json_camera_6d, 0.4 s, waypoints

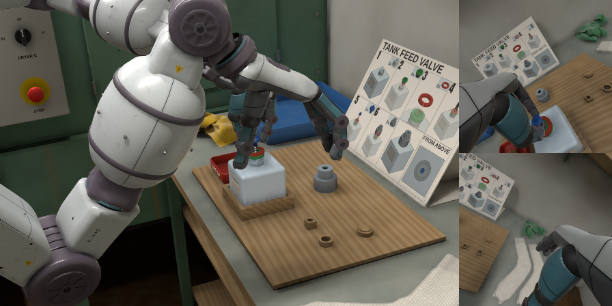R 87 -2 945, 8 90 42, 98 -15 13, 119, tips 21 -13 152, 30 130 154, 6 130 155. L 56 -37 1367, 7 91 42, -94 20 -28, 9, tips 21 -36 153, 24 -76 155, 9 -56 79. Base. Camera 732, -7 -90 -43
{"right": {"position": [0.087, -0.002, 0.945], "rotation": [-0.181, -0.406, 0.896, 0.980, -0.149, 0.131], "gripper": 0.119, "thumb": [0.021, -0.013, 0.152], "index": [0.030, 0.130, 0.154], "middle": [0.006, 0.130, 0.155]}, "left": {"position": [0.056, -0.037, 1.367], "rotation": [0.333, 0.374, -0.866, -0.941, 0.197, -0.276], "gripper": 0.009, "thumb": [0.021, -0.036, 0.153], "index": [0.024, -0.076, 0.155], "middle": [0.009, -0.056, 0.079]}, "base": [0.000, 0.000, 0.000]}

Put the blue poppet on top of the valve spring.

{"right": {"position": [0.087, -0.002, 0.945], "rotation": [-0.182, -0.408, 0.895, 0.980, -0.147, 0.132], "gripper": 0.119, "thumb": [0.021, -0.013, 0.152], "index": [0.030, 0.130, 0.154], "middle": [0.006, 0.130, 0.155]}, "left": {"position": [0.057, -0.029, 1.372], "rotation": [0.334, 0.362, -0.870, -0.939, 0.206, -0.275], "gripper": 0.000, "thumb": [0.022, -0.045, 0.151], "index": [0.025, -0.067, 0.153], "middle": [0.009, -0.055, 0.080]}, "base": [0.000, 0.000, 0.000]}
